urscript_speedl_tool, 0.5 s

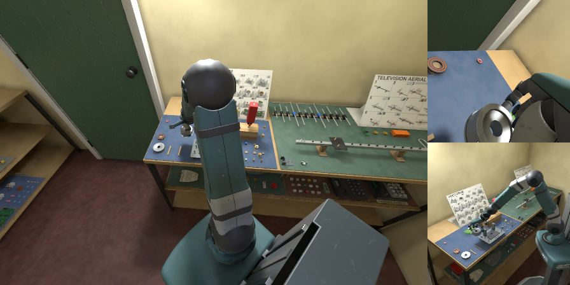R -142 627 639, -1 100 2, -31 -2 95, 37, tips 15 11 115, 16 81 114, 7 45 63. Base. Head -43 49. Camera 735, 0 75 66, 100 0 0

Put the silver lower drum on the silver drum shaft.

speedl(in_tool([-0.149, -0.125, -0.054, 0.00, 0.00, 0.30]), a=5)
rq_move(199)
set_thumb([0.000, 0.000, 0.000])
set_index([0.000, 0.000, 0.000])
set_middle([0.000, 0.000, 0.000])
set_base([0.000, 0.000, 0.000])
set_head([0.00, 0.00])
